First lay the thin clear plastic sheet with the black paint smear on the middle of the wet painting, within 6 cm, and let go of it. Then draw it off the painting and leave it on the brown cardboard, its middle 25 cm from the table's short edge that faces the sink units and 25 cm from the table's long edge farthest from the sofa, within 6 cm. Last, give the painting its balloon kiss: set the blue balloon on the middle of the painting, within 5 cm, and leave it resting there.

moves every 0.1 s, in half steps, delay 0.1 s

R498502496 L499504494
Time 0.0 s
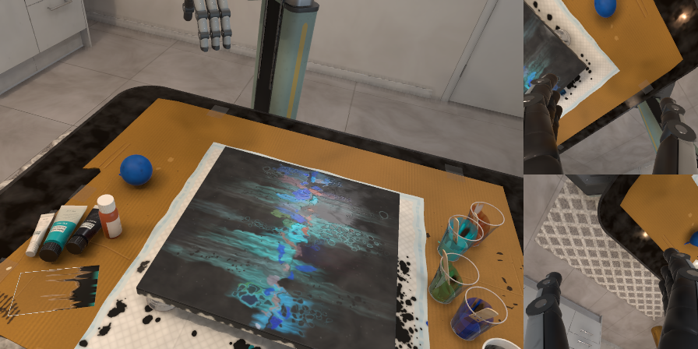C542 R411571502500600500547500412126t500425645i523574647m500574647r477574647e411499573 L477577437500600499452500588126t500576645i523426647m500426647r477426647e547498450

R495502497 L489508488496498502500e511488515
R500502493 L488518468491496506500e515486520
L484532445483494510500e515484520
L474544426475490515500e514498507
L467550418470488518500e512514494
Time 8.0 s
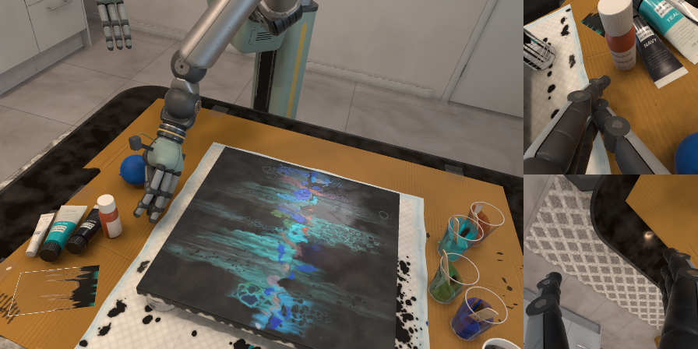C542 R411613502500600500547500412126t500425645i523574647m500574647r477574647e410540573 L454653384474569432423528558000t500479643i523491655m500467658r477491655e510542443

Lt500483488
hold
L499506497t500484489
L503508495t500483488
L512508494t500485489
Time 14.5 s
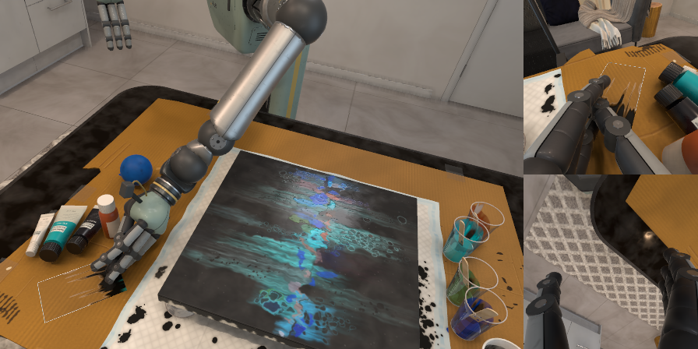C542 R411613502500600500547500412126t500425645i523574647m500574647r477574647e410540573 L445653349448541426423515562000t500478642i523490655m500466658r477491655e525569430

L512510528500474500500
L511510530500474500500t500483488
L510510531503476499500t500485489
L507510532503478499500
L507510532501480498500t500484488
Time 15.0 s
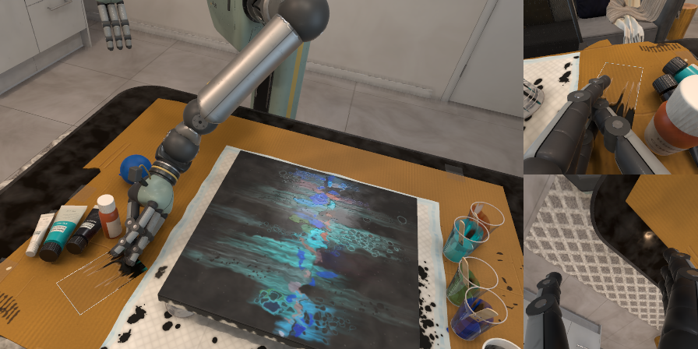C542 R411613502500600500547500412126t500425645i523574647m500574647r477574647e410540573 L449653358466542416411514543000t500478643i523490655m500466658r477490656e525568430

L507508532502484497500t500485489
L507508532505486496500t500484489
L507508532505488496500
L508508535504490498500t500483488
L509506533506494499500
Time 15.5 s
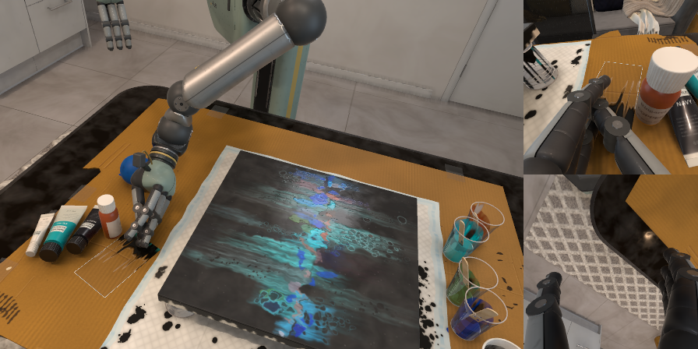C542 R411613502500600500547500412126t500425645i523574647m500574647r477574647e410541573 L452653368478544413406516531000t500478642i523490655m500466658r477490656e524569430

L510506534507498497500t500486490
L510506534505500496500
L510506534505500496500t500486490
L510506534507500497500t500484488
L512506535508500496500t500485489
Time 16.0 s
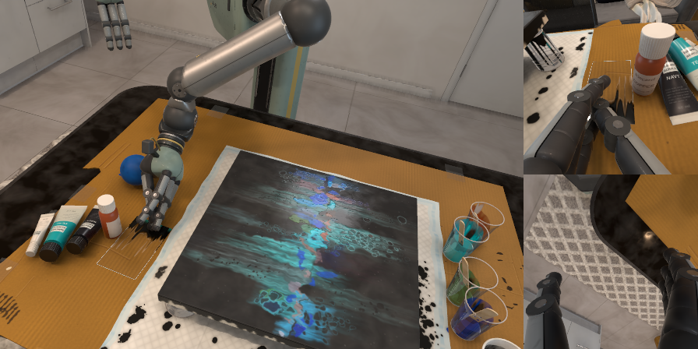C542 R411613502500600500547500412126t500425645i523574647m500574647r477574647e410540573 L456653379480549415407517531000t500478642i523490655m500466658r477491655e527570430

L513506541506498495500r500501500
L512506545506498495500t500484488
L514506546508498496500t500485489
L515506545508498496500
L514504546506496495500
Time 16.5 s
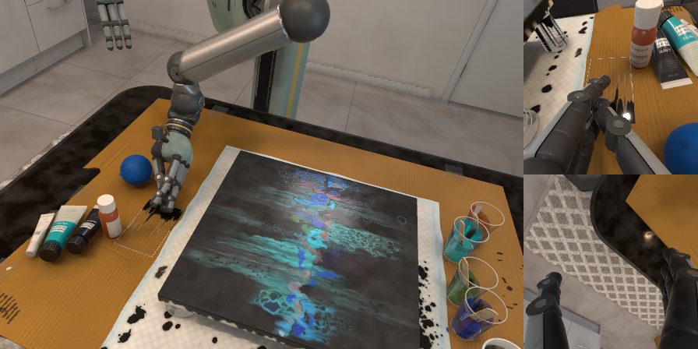C542 R411613502500600500547500412126t500425645i523574647m500574647r477574647e410540573 L459653391483554418407518532000t500478643i523490655m500467658r477491656e526568430

L514504546506496495500t500484489
L513504548506498495500
L514506546508498496500t500483488
L511506537506498495500r500499500
L508506523505498496500t500486490
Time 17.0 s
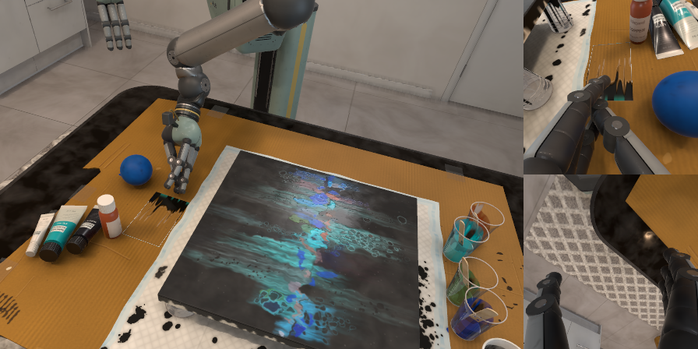C542 R411613502500600500547500412126t500425645i523574647m500574647r477574647e410541573 L464653405486559421407520531000t500478642i523490655m500466658r477492656e518563432

L503506509
Lt500486490
hold
L498506496
L499502494t500484488
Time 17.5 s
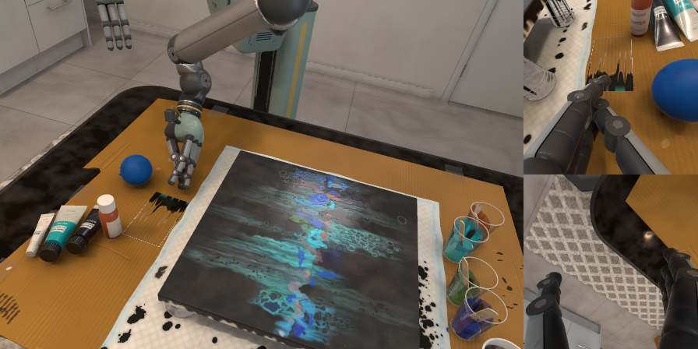C542 R411613502500600500547500412126t500425645i523574647m500574647r477574647e410541573 L465653408488561422407521531000t500478642i523490655m500466658r477491656e515561432

L499488497t500485490e499464516
L498474496502498501500e497444525
L496466488507488505500t500484488e504438529
L495468479513476509500t500485490e509438533
L492480473519464515500e495434538
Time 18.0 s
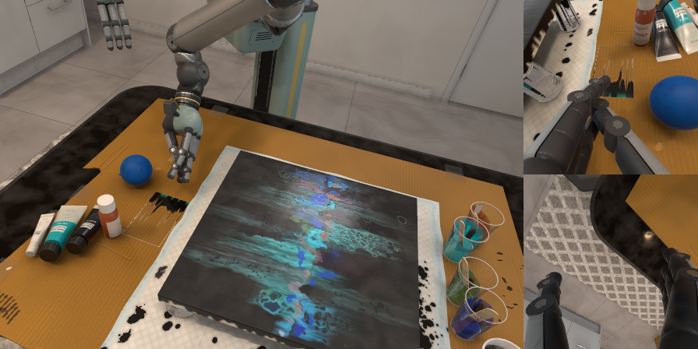C542 R411613502500600500547500412126t500425645i523574647m500574647r477574647e410540573 L464646406491563423405518525000t500478642i523490655m500466658r477491656e516555435

L492494470524454519500t500484488e484434540
L490500469527450521500t500485490e493456527
L488502468527450521500
L491502464527450521500t500484488
L492502465527450521500t500485490
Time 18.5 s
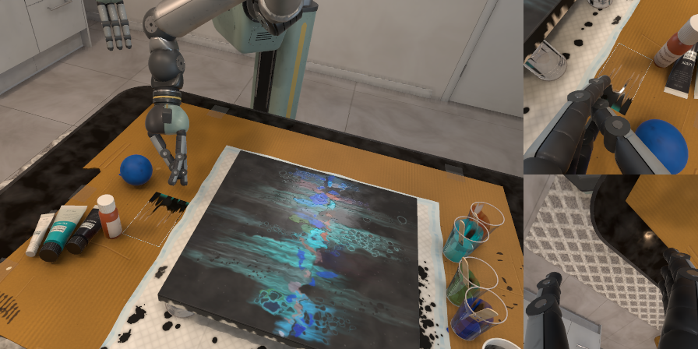C542 R411613502500600500547500412126t500425645i523574647m500574647r477574647e410540573 L463644399509579439401498484000t500478642i523490655m500466658r477491656e513546440

L492500465527450521500
L492500465527452521500t500484488
L492502465527450521500t500485490e501496503
L492504465527450521500e497494505
L491502464525450520500t500484488e501504498
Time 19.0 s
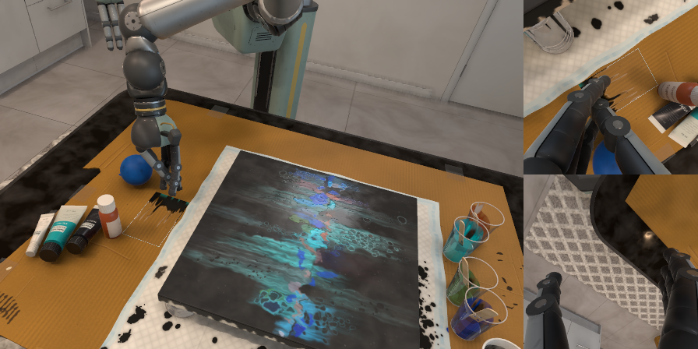C542 R411613502500600500547500412126t500425645i523574647m500574647r477574647e410540573 L461644391514593467422490438000t500478642i523490655m500466658r477491656e512550438

L492502463525450520500t500485490
L493502464527450521500
L493504464524452522500t500484488
L496504471519462518500t500485490
L498504479515472513500e506494502
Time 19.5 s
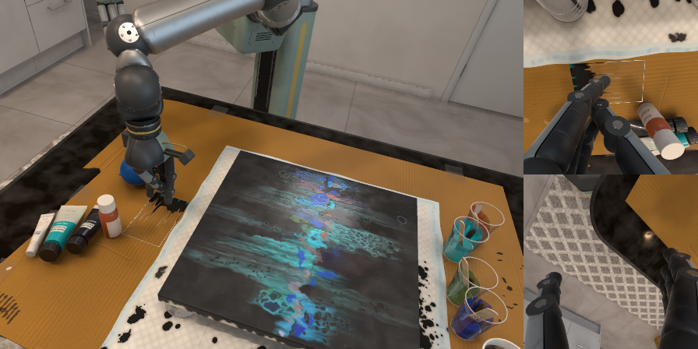C542 R411613502500600500547500412126t500425645i523574647m500574647r477574647e410540573 L459644382503600496462498408000t500478642i523490655m500466658r477491656e507558435

L496502488508486506500t500484488e505484506
L497502493502496501500t500485490e511482505
hold
Lt500484488
Lt500488492m500517499
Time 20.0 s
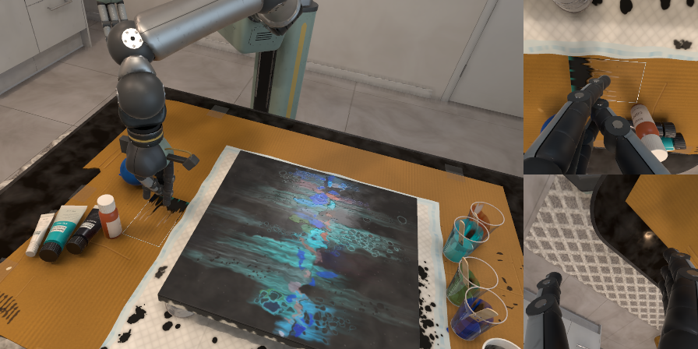C542 R411613502500600500547500412126t500425645i523574647m500574647r477574647e410540574 L459643381500600500468500405000t500478642i523490655m500466658r477491656e506558435

Lt500502501i500490502m500507500r500490501
Lt500534512i500476502m500485498r500470501
Lt500568512i500455498m500471494r500449496
Lt500587502i500449492m500462490r500453493
Lt500568494i500463491m500473491r500462490
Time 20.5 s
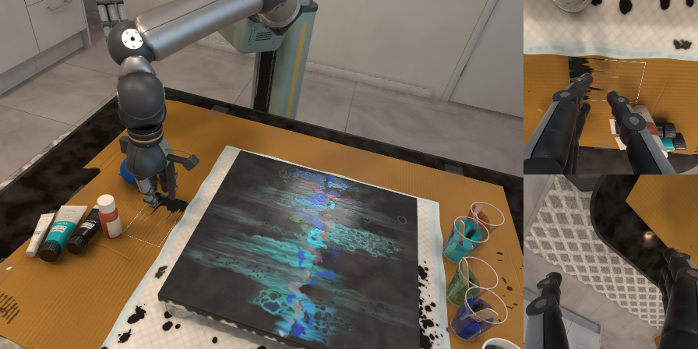C542 R411613502500600500547500412126t500425645i523574647m500574647r477574647e410540573 L459643381500600500468500405051t500517655i523459656m500448655r477454656e506558435

hold
Lt500522491i500488495m500493496
hold
Lt500505497i500497498m500499499r500500499
L499510497t500498498i500504499m500504499r500505499
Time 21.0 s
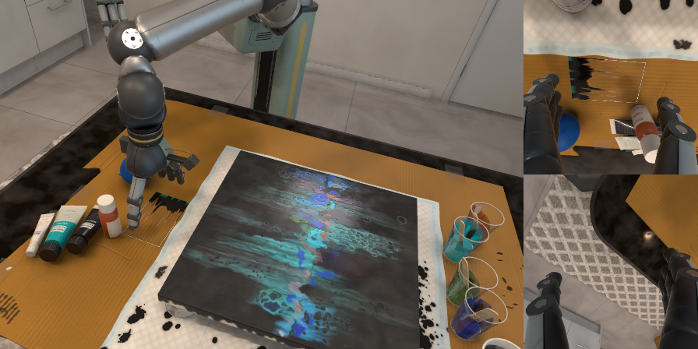C542 R411613502500600500547500412126t500425645i523574647m500574647r477574647e410540573 L459643381500600500468500405126t500573645i523427647m500427647r477427647e506558435

L500518500t500494500i500508500m500508500r500508500
L499526502t500491500i500509500m500510500r500509500
L501530503t500490500i500510500m500510500r500510500
L502532504t500499501i500501500m500501500r500501500
L502534504t500491502i500504501m500504501r500504501
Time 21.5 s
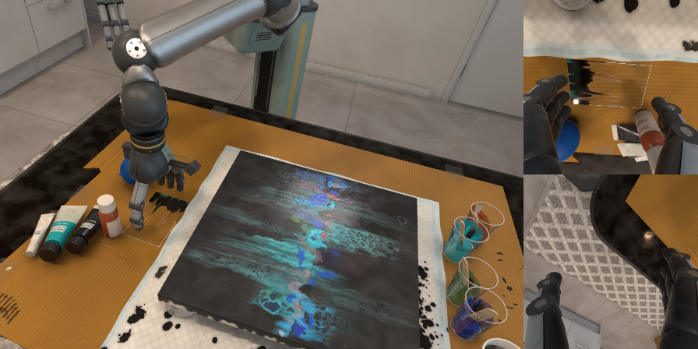C542 R411613502500600500547500412126t500425645i523574647m500574647r477574647e410540573 L460649382500600500468500405106t500563646i523440647m500439647r477439647e508560434

L501528503t500503500i500502500m500502500r500501500
L499520502t500499498r500503499
L498512499502500501500t500499498i500501499m500501499r500502499
Lt500496500i500501500m500501500
Lt500485502i500507501m500507501r500506501
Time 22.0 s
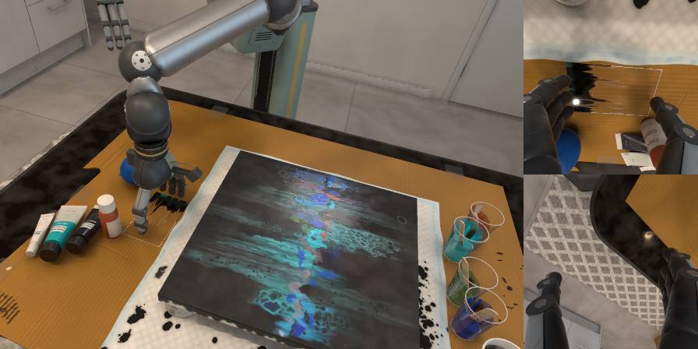C542 R411613502500600500547500412126t500425645i523574647m500574647r477574647e410540573 L460653383500600500468500405102t500561645i523442647m500442647r477442647e510561433

Lt500499500i500500499m500500499r500499500
Lt500496500i500502500m500502500r500503500
Lt500505498i500497499m500497499r500498499
L497506493m500498500r500498500
L496508492
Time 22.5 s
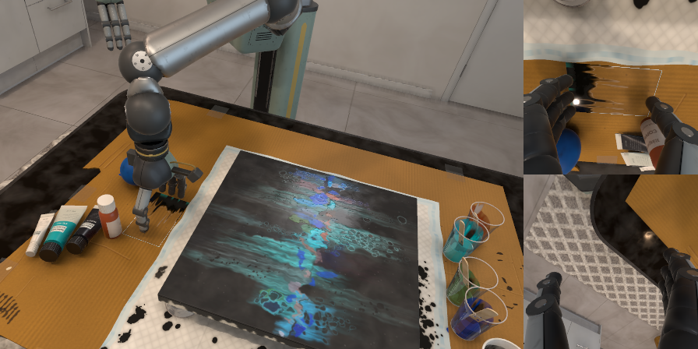C542 R411613502500600500547500412126t500425645i523574647m500574647r477574647e410540573 L460653383500600500468500405096t500557646i523444647m500444647r477444647e510561433

hold
Lt500501500i500499500
hold
hold
hold
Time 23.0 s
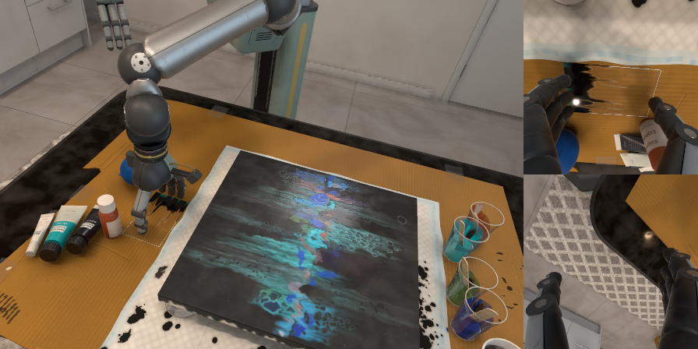C542 R411613502500600500547500412126t500425645i523574647m500574647r477574647e410540573 L460653383500600500468500405100t500560645i523442646m500442647r477442647e509561433

L499510497
L501516498
L501520498499500497500
L499518497
L498518496500500500500
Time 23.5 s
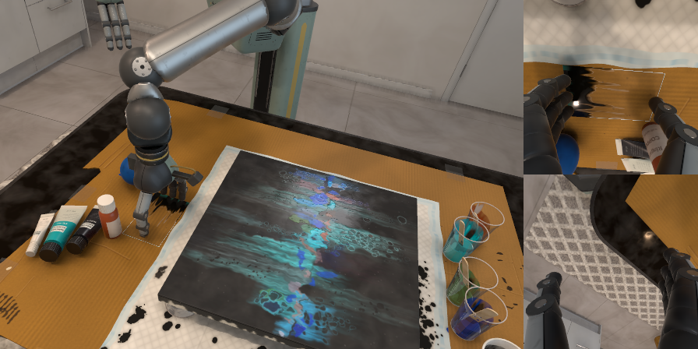C542 R411613502500600500547500412126t500425645i523574647m500574647r477574647e410540573 L461656383501600500468500405100t500560645i523442646m500442647r477442647e509562433

L498518496
L498518496
L498520496
L498520496
hold
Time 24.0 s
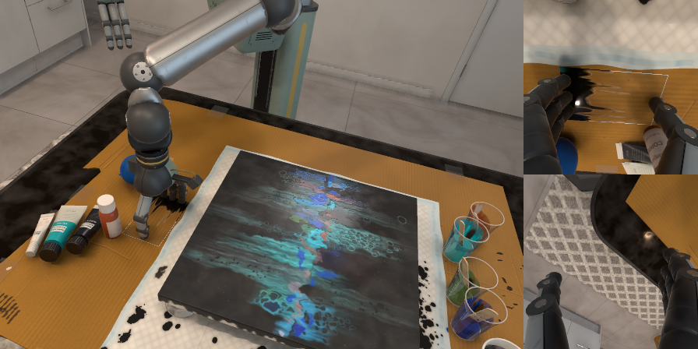C542 R411613503500600499547500412126t500425645i523574647m500574647r477574647e410540573 L461657383500600500468500405100t500560645i523442646m500442646r477442647e508563432

hold
hold
Lr500501500
hold
Lt500497500i500502500m500502500r500502500
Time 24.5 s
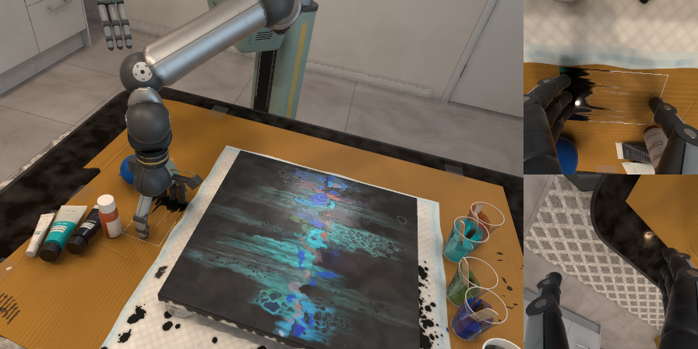C542 R411613502500600500547500412126t500425645i523574647m500574647r477574647e410541573 L460657383500600500468500405101t500560645i523442646m500442646r477441646e508564432

Lt500494500i500506500m500506500r500505500
Lt500491500i500510500m500510500r500509500
Lt500488501i500513501m500513501r500512501
Lt500500501i500514501m500514501r500514501
Li500514501m500514501r500514501
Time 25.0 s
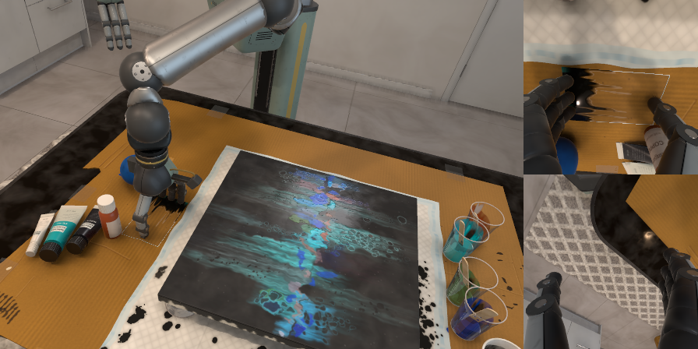C542 R411613503500600500547500412126t500425645i523574647m500574647r477574647e410541573 L460658384500600500468500405094t500558644i523447646m500446646r477445646e508564432

Li500513500m500513500r500513500
Lt500493501i500502501m500503501r500502501
Lt500479500i500507500m500507500r500507500
Lt500468499i500512500m500513500r500512500
Lt500468497i500515499m500516499r500515499
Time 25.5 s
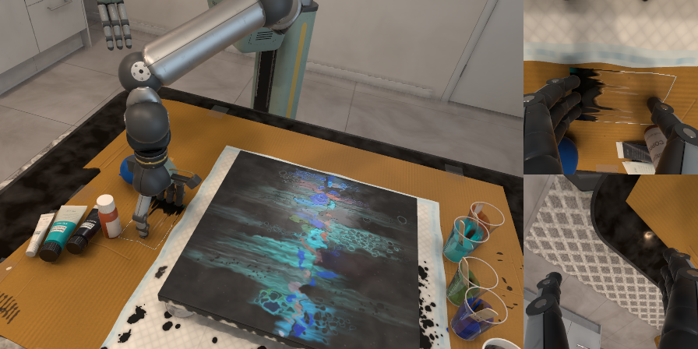C542 R411613502500600500547500412126t500425645i523574647m500574647r477574647e410541573 L460657384500600500468500405078t500551645i523455646m500455646r477454646e507564432

Lt500472497i500516499m500516499r500516499
Lt500478496i500513499m500513499r500515499
Lt500484497i500513499m500514499r500515499
Lt500493499
Lt500499500i500507500m500508500r500509500
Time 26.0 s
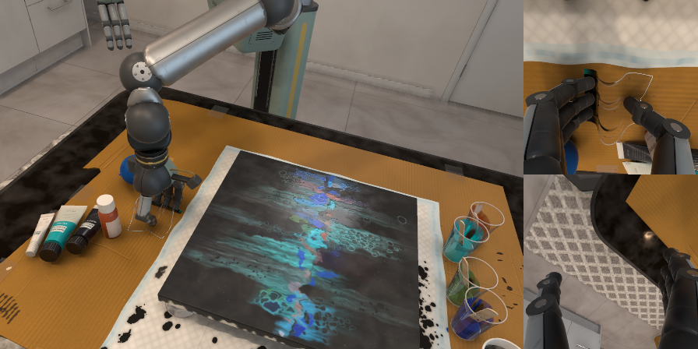C542 R411613502500600500547500412126t500425645i523574647m500574647r477574647e410541573 L460658384500600501468501405033t500524642i523474645m500473645r477471645e508564432

Lt500502501i500504501m500505501r500506501
Lt500503501m500502501r500503501
Lt500503502i500501501m500501501r500502501
L497506493500500500500t500503502
L499498494t500503501i500500501m500500501r500501501
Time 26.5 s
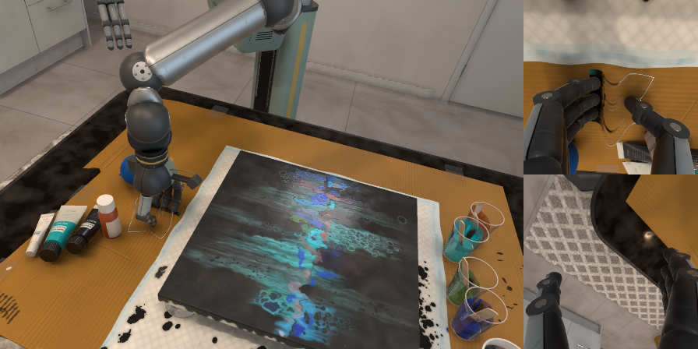C542 R411613502500600500547500412126t500425645i523574647m500574647r477574647e410541573 L460657384500600501467501405032t500528644i523478646m500478646r477476646e508564432

L502486494498500499500
L506460495t500501500
L509434494
L522420489
L535420481
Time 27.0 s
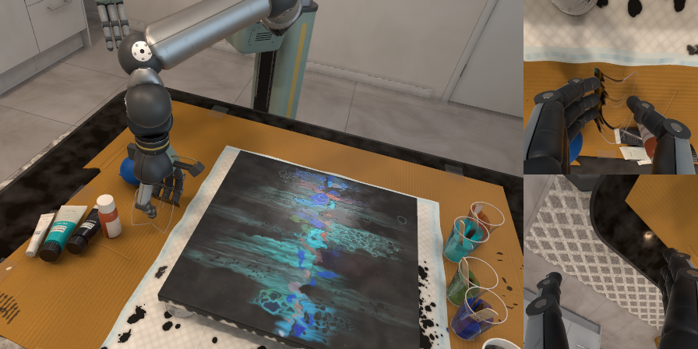C542 R411613502500600500547500412126t500425645i523574647m500574647r477574647e410540574 L463644382500600500467500406035t500530644i523478646m500477646r477477646e511556435

L548424473e525444527
L558432469t500501500e525446527
L570448466e533450526
L584468463e541462521
L595488461e551476514
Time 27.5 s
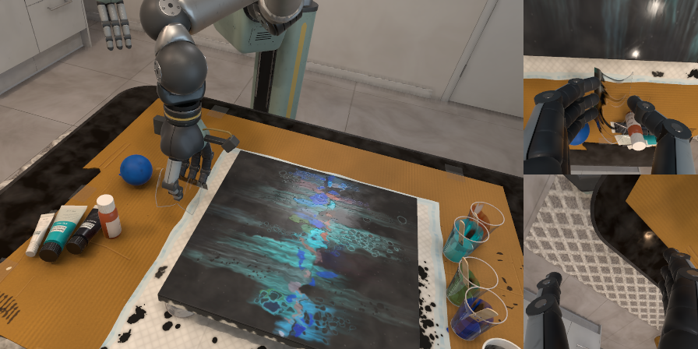C542 R411613502500600500547500412126t500425645i523574647m500574647r477574647e410540573 L479627376500600500467500406036t500531644i523478646m500477646r477477646e514548439

L598500464
L599506462
L599506462500498500500
L597506462
L597506462
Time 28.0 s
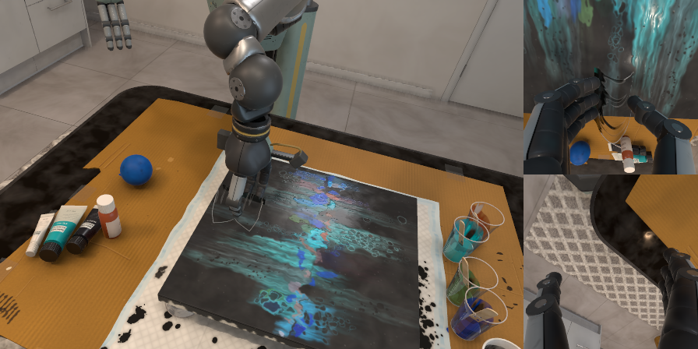C542 R411613502500600500547500412126t500425645i523574647m500574647r477574647e410540573 L509626366499600500468500405036t500531644i523478646m500477646r477477646e526550438

L598506461
L596508460
L573522468
L545538478
L520540485
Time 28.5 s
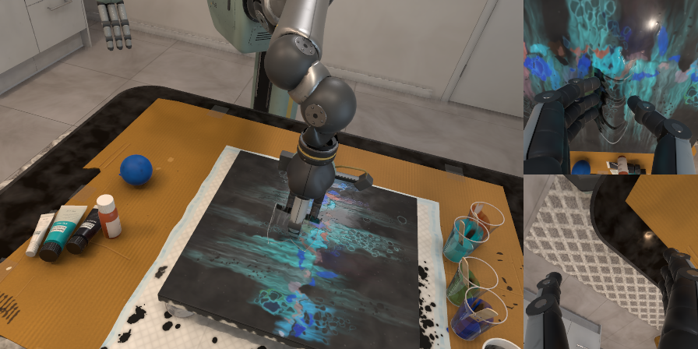C542 R411613502500600500547500412126t500425645i523574647m500574647r477574647e410540573 L531630358500600500468500405036t500531644i523478646m500477646r477477646e529556435

L504532491
L496518492
L496508492
hold
hold
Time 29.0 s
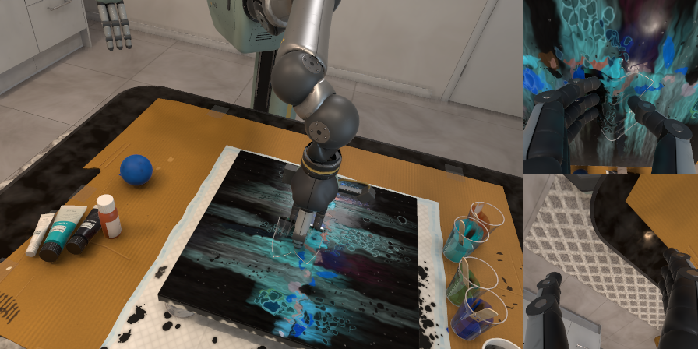C542 R411613502500600500547500412126t500425645i523574647m500574647r477574647e410540573 L532634358500600500468500405036t500532644i523478646m500477646r477477646e530558434

hold
hold
Lt500503501i500494501m500495501r500495501
Lt500512501i500483501m500484501r500484501
Lt500517500i500477500m500477500r500477500
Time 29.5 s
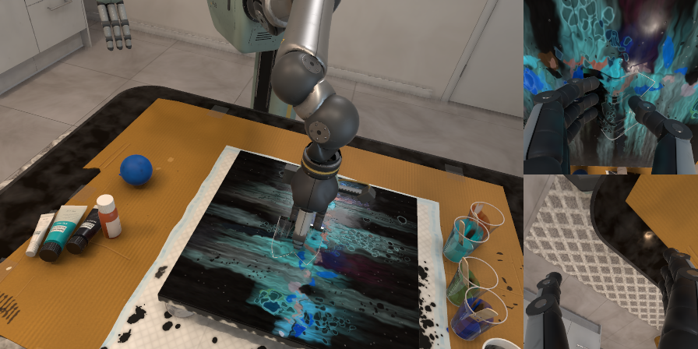C542 R411613502500600500547500412126t500425645i523574647m500574647r477574647e410540573 L532634358500600500468500405046t500535645i523471647m500472647r477471647e530558434

Lt500516499i500480499m500479499r500480499
Lt500510499m500487499r500488499
Lt500505500
hold
hold
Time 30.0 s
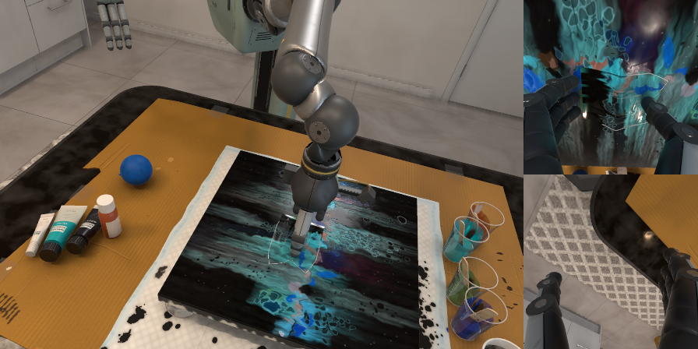C542 R411613502500600500547500412126t500425645i523574647m500574647r477574647e410540573 L532634358500600500468500405081t500550645i523452646m500452646r477452647e530558434

hold
hold
hold
hold
hold
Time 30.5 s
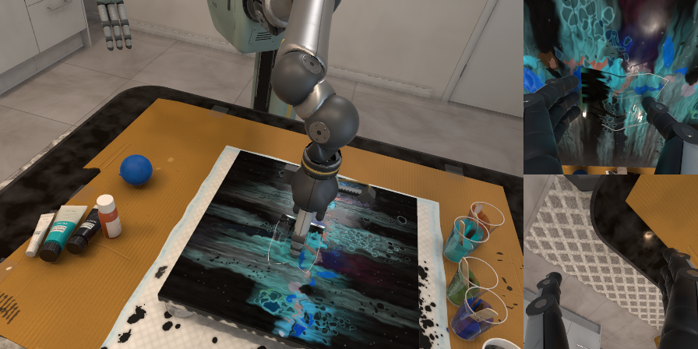C542 R411613502500600500547500412126t500425645i523574647m500574647r477574647e410540573 L532634358500600500468500405082t500551645i523452646m500451646r477451647e530558434

hold
L499498494
L499492494
L497484493
L497476493
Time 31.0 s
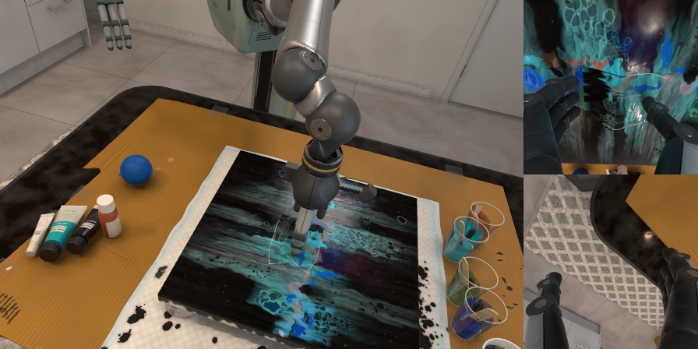C542 R411613502500600500547500412126t500425645i523574647m500574647r477574647e410540573 L532632358500600500468500405082t500551645i523452646m500451646r477451647e530557434

L497472493
L497474493
L497480493
L500486493
L500494493
